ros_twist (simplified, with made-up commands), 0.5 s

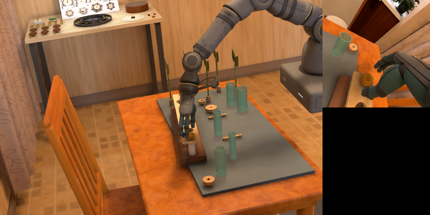R 582 196 132, 1 0 -100, 50 86 0, 53, tips 13 7 105, 17 74 106, 4 72 105. Base. Camera 752 1483 845, -6 -90 -43, -99 12 -11

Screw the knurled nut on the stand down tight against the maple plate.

twist: {linear: {x: -0.003, y: 0.000, z: -0.016}, angular: {x: -0.01, y: 0.00, z: 0.60}}
gripper: {position: 0.043}
thumb: {thumb_x: 0.000, thumb_y: 0.009, thumb_z: 0.000}
index: {index_x: 0.000, index_y: -0.011, index_z: 0.000}
middle: {middle_x: 0.000, middle_y: -0.009, middle_z: 0.000}
cmd_vel: {linear: {x: 0.000, y: 0.000}, angular: {z: 0.000}}
